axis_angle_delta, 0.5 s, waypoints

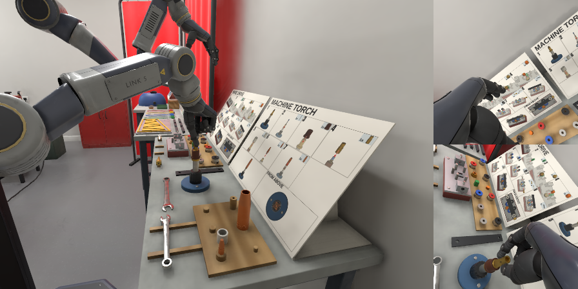R 511 -37 148, 0 0 -100, 62 78 0, 0, tips 7 39 124, 23 55 125, 7 44 71, -10 41 63, -21 40 56. L 560 206 381, 0 0 -100, -100 0 0, 96, tips 15 12 123, 21 -106 124, 4 -106 125, -13 -107 122, -28 -104 102. Base. Camera 432 -605 328, 23 92 -32, 97 -23 4

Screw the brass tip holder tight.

right position: 0.0 -0.1 0.0; thumb: 1.0 0.5 -0.3; index: -0.6 -0.5 -0.3; middle: 0.0 0.0 0.0; little: 0.0 0.0 0.0
left position: 0.0 0.0 0.0; rotation: 0.26 -0.97 -0.02 0.1
base: 0.0 0.0 0.0
